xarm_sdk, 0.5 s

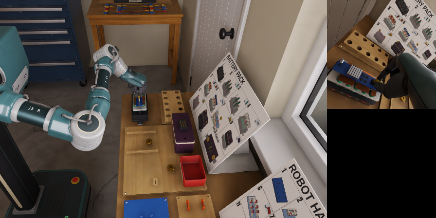R 522 98 107, 5 -1 -100, 100 -3 5, 0, tips 16 38 124, 17 54 126, 7 45 63, -10 43 56, -22 42 51. Camera 563 -749 758, 6 75 -65, 100 -6 2
arm.set_servo_cartesian([522.3, 98.0, 106.6, 177.3, 0.8, 88.0])
arm.set_gripper_position(0)
arm.move_thumb(15.7, 38.1, 124.5)
arm.move_index(16.9, 54.3, 125.9)
arm.move_middle(6.5, 44.7, 63.0)
arm.move_ring(-10.2, 42.6, 55.6)
arm.move_little(-22.0, 42.0, 51.1)

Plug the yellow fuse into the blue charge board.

arm.set_servo_cartesian([522.1, 97.4, 102.2, 177.4, 0.8, 88.0])
arm.move_thumb(17.7, 47.1, 121.5)
arm.move_index(18.1, 44.8, 122.7)
arm.move_middle(6.5, 44.2, 63.2)
arm.move_ring(-10.5, 42.1, 55.7)
arm.move_little(-21.5, 42.0, 51.3)
